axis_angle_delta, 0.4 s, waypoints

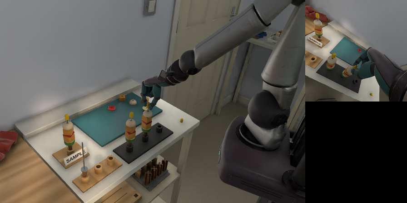R 445 11 182, 7 12 -99, 96 -29 3, 3, tips 15 34 125, 16 58 126, 7 45 65, -10 42 58, -21 41 52. Camera 158 738 710, 29 -78 -55, -91 -40 9

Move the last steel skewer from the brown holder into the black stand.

position: 0.9 2.8 1.6; rotation: 0.88 -0.12 0.46 2.9; gripper: 1.4; thumb: 0.0 -0.7 0.0; index: -0.1 0.8 0.0; middle: 0.0 0.0 0.5; ring: 0.0 -0.2 0.4; little: 0.0 -0.2 0.2
